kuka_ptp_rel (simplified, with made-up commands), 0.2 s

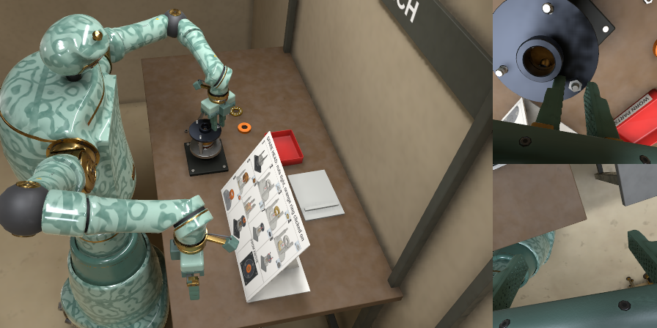R joints 12 129 -17 115 148 -82 33, 330 -465 319, 1 0 -100, 0 -100 0, 110. L joints 90 43 -94 111 116 -102 -134, 427 179 162, 0 0 -100, 81 58 0, 22. Torso joints 390. Base. Camera 347 -1014 1290, 10 66 -74, 99 -10 5

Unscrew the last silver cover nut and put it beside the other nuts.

L: PTP_REL {A1 -0.04, A2 0.05, A3 -0.08, A4 0.05, A5 -0.11, A6 0.12, A7 0.45}
